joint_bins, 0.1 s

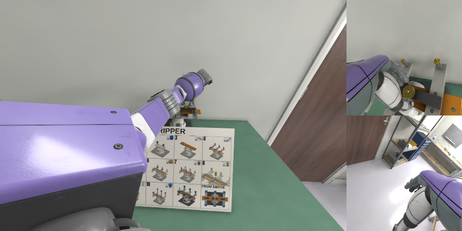R joints 45 110 21 99 103 -92 23, 381 -438 475, 0 0 -100, 98 -18 0, 96, tips 15 -12 123, 21 106 124, 4 106 125, -13 107 122. L joints 98 53 -46 41 21 -96 80, 515 652 180, -1 2 -100, 26 -97 -2, 37, tips 15 -21 125, 24 -72 126, 7 -73 126, -10 -40 66. Torso joints 432. Base. Head 63 32. Camera 127 80 517, 39 76 -52, 89 -45 0

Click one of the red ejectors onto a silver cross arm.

128 128 128 128 128 128 128 255 128 128 128 128 128 128 128 128 128 128 128 128 127 127 128 127 128 129 128 97 128 128 128 128 128 128 128 128 128 128 128 128 128 128 128 128 128 128
